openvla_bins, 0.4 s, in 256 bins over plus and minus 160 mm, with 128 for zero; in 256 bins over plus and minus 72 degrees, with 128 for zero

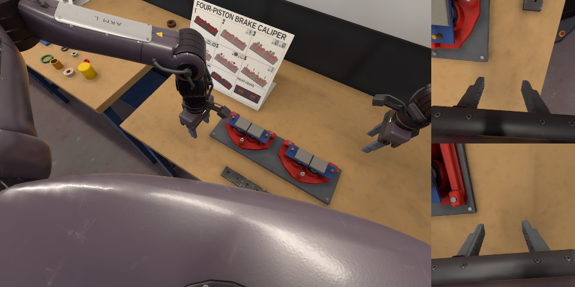R 510 -8 593, 0 43 90, 55 -75 36, 62. L -53 -56 614, 0 43 90, -55 76 -36, 62. Base. Camera 659, 0 -43 -90

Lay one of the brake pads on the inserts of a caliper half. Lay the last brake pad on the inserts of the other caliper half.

171 117 132 128 128 128 143 123 129 128 128 128 128 143 128 128 128
